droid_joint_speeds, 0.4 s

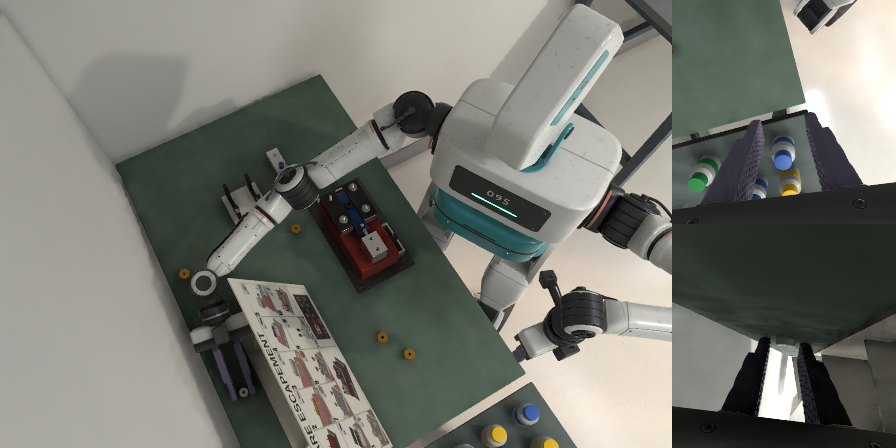R joints 60 35 -50 32 127 -61 93, 714 -277 837, 55 73 -40, -80 60 0, 30. L joints 134 51 -111 122 -60 88 120, 348 202 1008, 1 0 -100, -81 59 -1, 45. Torso joints 297. Base. Camera 751 14 2118, -35 -24 -91, -54 84 -1

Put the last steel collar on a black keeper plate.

[0.00, 0.00, 0.00, 0.00, 0.00, 0.00, 0.00, 1.00, 0.00, 0.00, 0.00, 0.00, 0.00, 0.00, 0.00, 0.65, 0.000, 0.000, 0.000, 0.000]
